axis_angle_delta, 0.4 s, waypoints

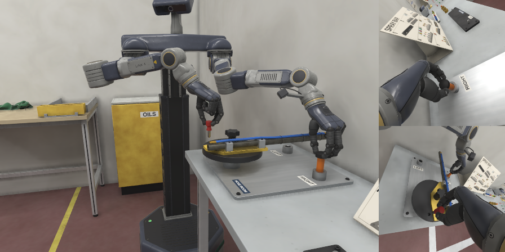R 546 7 154, 0 0 -100, 48 88 0, 13, tips 15 32 124, 23 59 125, 7 62 125, -10 43 56, -22 42 51. L 738 295 85, 0 0 -100, -99 -10 0, 24, tips 15 -27 124, 23 -66 125, 6 -66 125, -10 -43 56, -22 -42 51. Base. Camera 1326 -241 345, -94 22 -24, 23 97 -1

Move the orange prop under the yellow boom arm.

right position: 0.0 0.0 0.0; gripper: 0.1; thumb: 0.2 2.0 -0.7; index: -0.2 -1.0 -0.3; middle: -0.1 -1.0 -0.4; ring: 0.0 0.0 0.0; little: 0.1 -0.1 0.1
left position: 0.0 0.0 -0.3; rotation: 0.56 0.67 0.49 0.1; gripper: 0.9; thumb: 0.3 -2.6 -0.9; index: -0.1 1.4 -0.4; middle: -0.1 1.3 -0.5; ring: 0.0 0.0 0.0; little: 0.0 0.0 0.0
base: 0.0 0.0 0.0
